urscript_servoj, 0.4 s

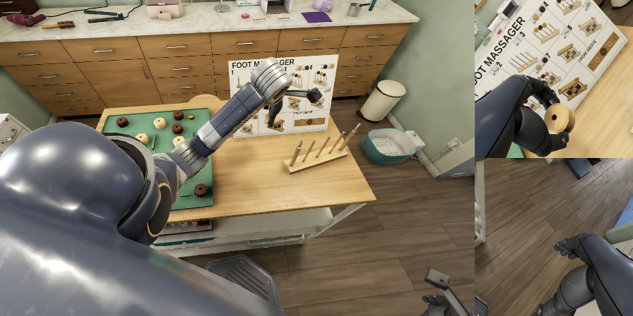R joints 35 -11 0 136 0 -100 0, 276 -329 939, -17 12 -98, 80 -56 -21, 96, tips 15 -12 123, 21 106 124, 4 106 125, -13 107 122, -28 104 102. L joints 28 48 -44 101 12 -104 40, 546 201 1052, 0 0 -100, -95 -31 0, 41, tips 15 -19 124, 23 -76 125, 6 -75 125, -10 -42 56, -22 -42 51. Torso joints 647. Base. Head 33 56. Camera 92 40 1497, 47 31 -83, 55 -83 0
servoj([0.6175, -0.1840, -0.0021, 2.3676, 0.0003, -1.7461, 0.0000]) # right
rq_move(0) # right
set_thumb([0.015, -0.012, 0.123]) # right
set_index([0.021, 0.106, 0.124]) # right
set_middle([0.004, 0.106, 0.125]) # right
set_ring([-0.013, 0.107, 0.122]) # right
set_little([-0.028, 0.104, 0.102]) # right
servoj([0.4805, 0.8319, -0.7721, 1.7555, 0.2099, -1.8192, 0.6954]) # left
rq_move(145) # left
set_thumb([0.015, -0.019, 0.124]) # left
set_index([0.023, -0.076, 0.125]) # left
set_middle([0.006, -0.075, 0.125]) # left
set_ring([-0.010, -0.042, 0.056]) # left
set_little([-0.022, -0.042, 0.051]) # left
set_torso([0.647])
set_base([0.000, 0.000, 0.0000])
set_head([0.5843, 0.9696])

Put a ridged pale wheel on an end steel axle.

servoj([0.6182, -0.1820, -0.0014, 2.3695, 0.0016, -1.7503, -0.0006]) # right
servoj([0.2309, 0.9721, -0.7765, 1.5907, 0.2327, -1.8198, 0.8133]) # left
rq_move(184) # left
set_thumb([0.015, -0.030, 0.122]) # left
set_index([0.023, -0.070, 0.124]) # left
set_middle([0.006, -0.069, 0.123]) # left
set_ring([-0.010, -0.041, 0.057]) # left
set_little([-0.021, -0.042, 0.051]) # left
set_base([0.000, 0.000, -0.0006])
set_head([0.5832, 0.9695])
